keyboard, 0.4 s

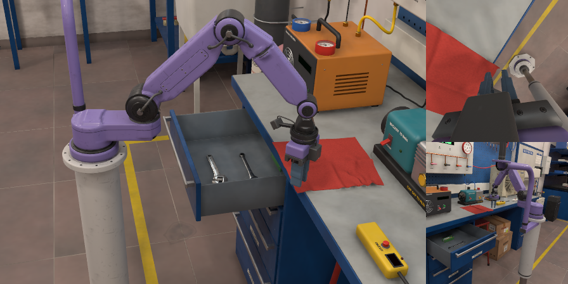R 237 861 1216, 0 100 0, -57 0 -82, 20. Camera 1136, 1 53 85, 100 -1 0

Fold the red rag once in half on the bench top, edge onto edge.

> d13 r18 w8 q20 z3
